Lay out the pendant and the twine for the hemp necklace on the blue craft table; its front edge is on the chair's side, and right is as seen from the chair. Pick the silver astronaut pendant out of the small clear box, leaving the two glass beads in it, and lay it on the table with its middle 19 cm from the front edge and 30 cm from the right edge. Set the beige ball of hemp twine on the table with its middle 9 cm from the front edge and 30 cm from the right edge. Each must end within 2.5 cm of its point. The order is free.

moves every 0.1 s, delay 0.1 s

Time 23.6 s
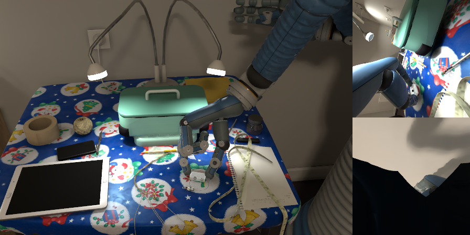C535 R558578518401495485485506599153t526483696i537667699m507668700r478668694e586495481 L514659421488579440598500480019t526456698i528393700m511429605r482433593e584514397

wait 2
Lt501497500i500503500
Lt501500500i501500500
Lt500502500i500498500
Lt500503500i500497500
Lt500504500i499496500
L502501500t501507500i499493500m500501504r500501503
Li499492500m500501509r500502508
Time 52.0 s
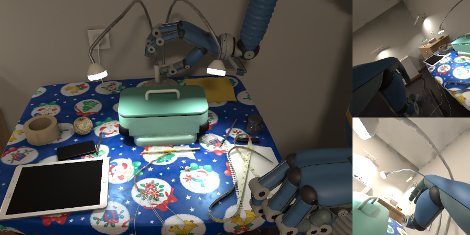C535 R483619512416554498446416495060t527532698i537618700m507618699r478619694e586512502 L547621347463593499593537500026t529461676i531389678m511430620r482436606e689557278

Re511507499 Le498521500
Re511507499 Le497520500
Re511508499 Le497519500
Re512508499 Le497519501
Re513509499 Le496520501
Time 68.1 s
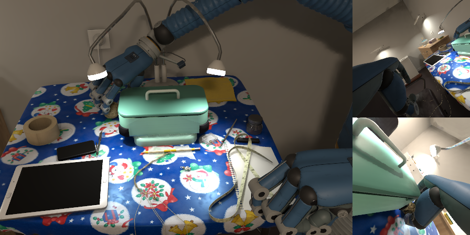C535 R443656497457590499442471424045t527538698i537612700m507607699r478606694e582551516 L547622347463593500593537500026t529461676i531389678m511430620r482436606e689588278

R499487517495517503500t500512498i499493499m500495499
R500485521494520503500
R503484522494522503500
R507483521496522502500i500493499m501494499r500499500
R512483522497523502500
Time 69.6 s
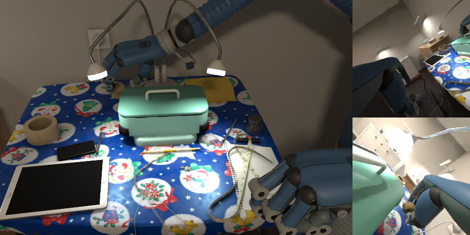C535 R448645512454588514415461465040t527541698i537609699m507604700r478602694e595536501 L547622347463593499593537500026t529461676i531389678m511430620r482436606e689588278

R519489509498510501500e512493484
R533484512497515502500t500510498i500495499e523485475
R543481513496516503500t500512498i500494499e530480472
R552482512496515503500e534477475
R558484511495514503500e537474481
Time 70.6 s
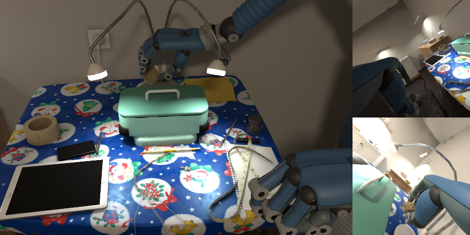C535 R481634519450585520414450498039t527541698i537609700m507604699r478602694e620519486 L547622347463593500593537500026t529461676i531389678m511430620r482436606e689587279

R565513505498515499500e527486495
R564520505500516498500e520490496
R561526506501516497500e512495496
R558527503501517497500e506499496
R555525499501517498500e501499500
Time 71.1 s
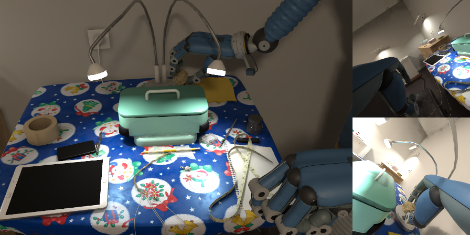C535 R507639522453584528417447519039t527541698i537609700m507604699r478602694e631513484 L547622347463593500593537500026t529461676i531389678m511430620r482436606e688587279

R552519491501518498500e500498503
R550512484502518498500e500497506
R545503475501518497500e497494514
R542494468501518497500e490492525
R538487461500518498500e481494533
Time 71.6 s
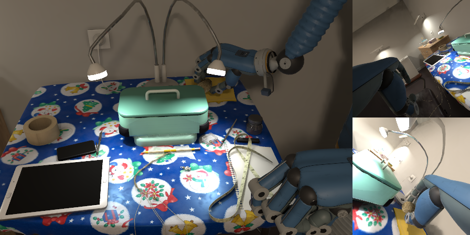C535 R528646518461582541425445538039t527541698i537609700m507604699r478602694e632512484 L547622347463593499593537500026t529461676i531389678m511430620r482436606e688587279

R536483454500518498500e471500534
R534481449499518499500e463508531
R534478447499518499500e461515522
R533478447499517498500e472517504
R531478447499515498500e487516487
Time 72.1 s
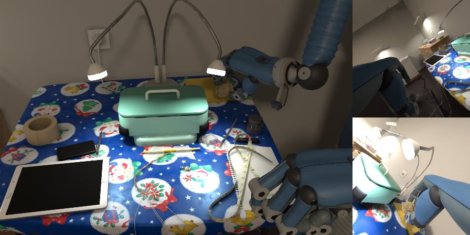C535 R544639499471582550438444555039t527542698i537609700m507604699r478602694e623512494 L547622347463593499593537500026t529461676i531389678m511430620r482436606e688587279

R527481446499511497500e499514476
R522484446499506497500
R516489447498500496500
R510494449497495495500
R505499450496489494500
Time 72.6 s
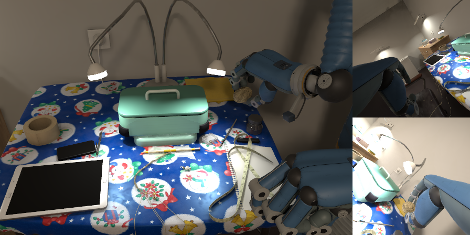C535 R554632477481583553446446564038t527542698i537609700m507603699r478602694e623517487 L547622347463593499593537500026t529461676i531389678m511430620r482436606e688587279

R501503451496484493500e486509501
R498506452495481492500e479510509
R496508453494479492500e478509511
R496510454494478492500
R497508454494478493500
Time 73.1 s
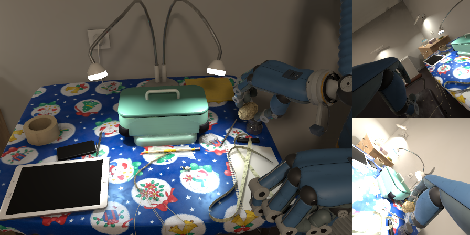C535 R554634456480587545428455554038t527542698i537609700m507603699r478602694e619519487 L547622347463593499593537500026t529461676i531389678m511430620r482436606e688587279

R494507455494479494500
R488507456495479495500
R478507458496479497500e473519509
R469508461497480500500e470523509
R462509464497480502500
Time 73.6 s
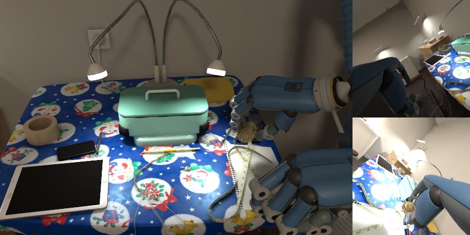C535 R550638436476591534412465531038t527542698i537609700m507603699r478602694e614522489 L547622347463593499593537500026t529461676i531389678m511430620r482436606e688587279

R457510466497480503500
R457511468497480503500
R457510468497479504500
R459510469498479504500
R460509468497479504500
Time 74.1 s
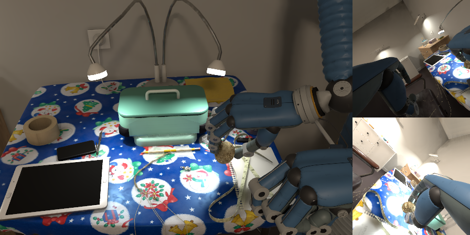C535 R532643421467591526407464507038t527542698i537609700m507603699r478602694e605529491 L547622347463593499593537500026t529461676i531389678m511430620r482436606e688587279

R462509469497481504500
R464510472497482504500
R468511476498485503500
R474511481498487503500
R481512486498491503500
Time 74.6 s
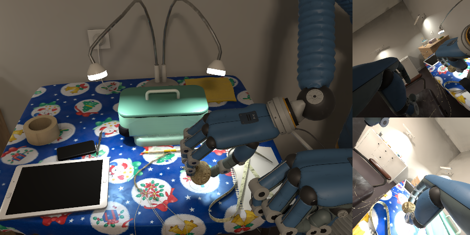C535 R516648407459590515409461483038t527542698i537609700m507603699r478602694e599536492 L547622347463593499593537500026t529461676i531389678m511430620r482436606e688587279

R489512491497494502500
R495513495e488518498
R499514499498498501500e486520500
R500512501t500509498m500496499e487519500
Rt499507499i500495499e491515499
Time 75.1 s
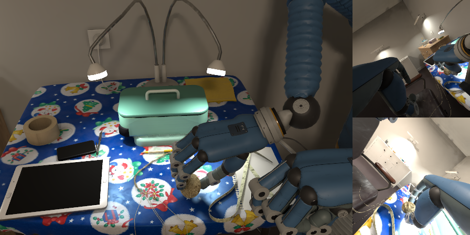C535 R510654402456589510412460476038t527542698i537609700m507603699r478602694e595541493 L547622347463593499593537500026t529461676i531389678m511430620r482436606e688587279

R501502501
Rm500497499
Rt500507498
hold
Rt500505499i500497499
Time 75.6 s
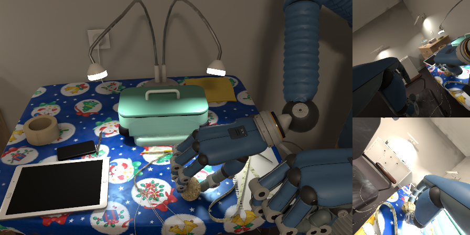C535 R510656402456589509412459475039t526541698i537609700m507603699r478602694e593543493 L547622347463593500593537500026t529461676i531389678m511430620r482436606e688587279

Rt500502500i500499500m500499500
Rt500499500i500501500m500501500r500501500
Rt500498500i500502500m500502500r500503500
Rt500497500i500503500m500503500r500504500
Rt500496500i500504500m500504500r500505500
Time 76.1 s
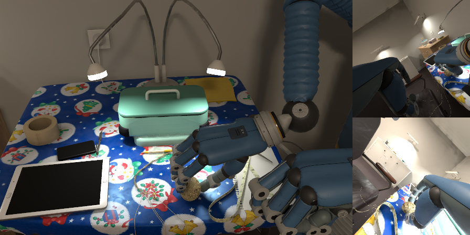C535 R510656402456589509412459475042t526539698i538611700m507605700r478603694e593543493 L547622347463593500593537500026t529461676i531389678m511430620r482436606e688587279

Ri500505500m500509500r500510500
Ri499504500m500510500
Ri499502500m500505500
Ri500498500
Rt501495500i500502500m500503500r500505500
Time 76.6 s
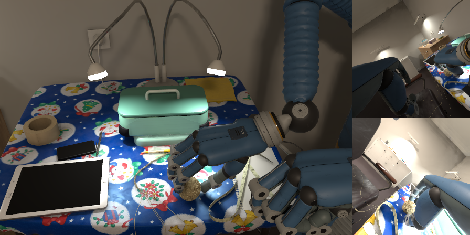C535 R510656402456589509412459475054t526536698i537617700m507616700r478614694e593543493 L547622347463593500593537500026t529461676i531389678m511430620r482436606e688587279

R500498501t501492500i500506500m500507500r500508500
R500497501t500496500i500503500m500503500r500504500
Rt500490500i500508500m500508500r500509500
R501495501t500490500
R504490500t500490500m500506500
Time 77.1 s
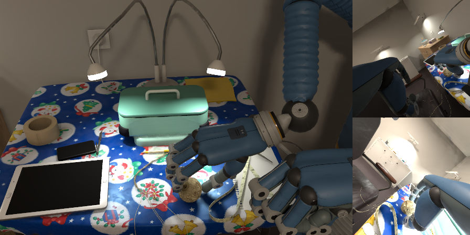C535 R510656402456589509412459475065t526530698i537621700m507621700r478622694e593543493 L547622347463593500593537500026t529461676i531389678m511430620r482436606e688587279

R507484500t500493501
R509477499t500498500
R510471499t500502500
R512465499
R515461500500501500500
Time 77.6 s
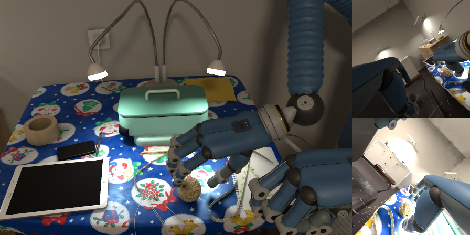C535 R512650402456589509412459475080t526521698i537626700m507627700r478627694e595539494 L547622347463593500593537500026t529461676i531389678m511430620r482436606e688587279

R521458505499503499500
R529459510498504498500t500501500e513478512
R536461518498506496500
R542464523497507495500
R545465527497509495500
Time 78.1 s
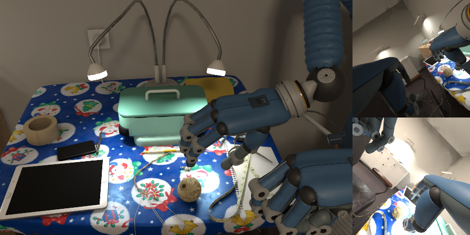C535 R522634404457590509411459480078t526522698i537626700m507627700r478628694e602528500 L547622347463593500593537500026t529461676i531389678m511430620r482436606e688587279

R545469527498509494500
R533478520
hold
R506496505501502498500
hold
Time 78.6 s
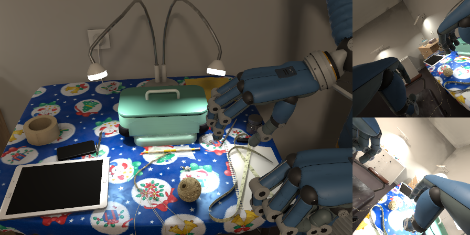C535 R537623412462592508408463489078t526523698i537626700m507627700r478628694e609518508 L547622347463593500593537500026t529461676i531389678m511430620r482436606e688587279

hold
hold
hold
hold
hold
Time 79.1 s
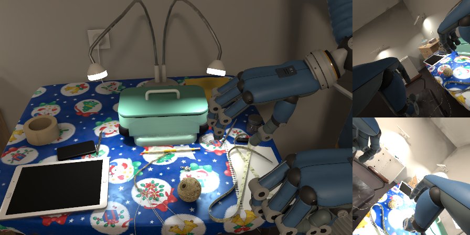C535 R538623412464593509407464490078t526523698i537626700m507627700r478628694e609518507 L547622347463593500593537500026t529461676i531389678m511430620r482436606e688587279

hold
hold
hold
hold
hold
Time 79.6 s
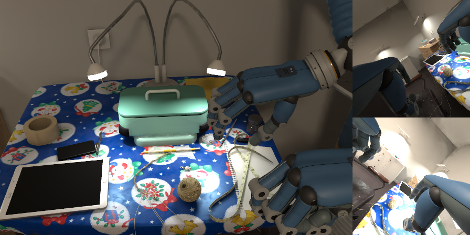C535 R537623412464593510407465490078t526523698i537626700m507627700r478628694e609518507 L547622347463593500593537500026t529461676i531389678m511430620r482436606e688587279

hold
hold
hold
hold
hold
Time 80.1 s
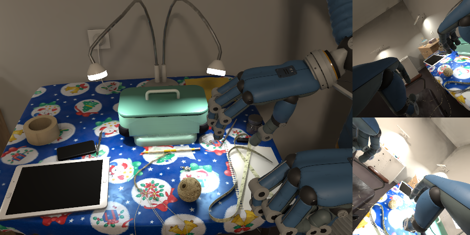C535 R537623412464593510407465490078t526523698i537626700m507627700r478628694e609518507 L547622347463593500593537500026t529461676i531389678m511430620r482436606e688587279

done
